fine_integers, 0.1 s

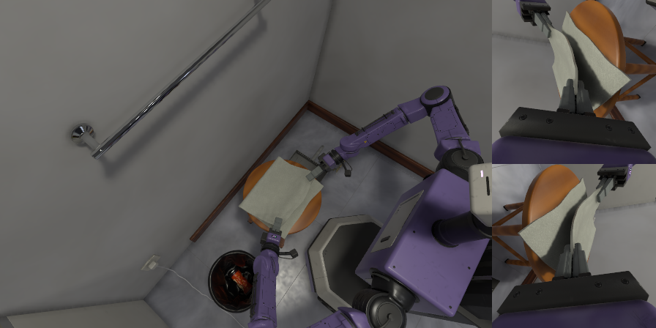R 432 -92 523, 29 85 -43, 14 41 90, 7. L 426 150 523, 33 -84 -44, -16 41 -90, 7. Camera 330 378 1642, 30 -28 -91, -78 -63 -6
43158,-9218,52258,4059,24900,15650,655,42611,15049,52272,-4727,24637,-15417,675

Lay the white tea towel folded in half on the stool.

41935,-9132,51519,4143,24639,15917,0,41658,15315,51523,-4520,24359,-15815,0
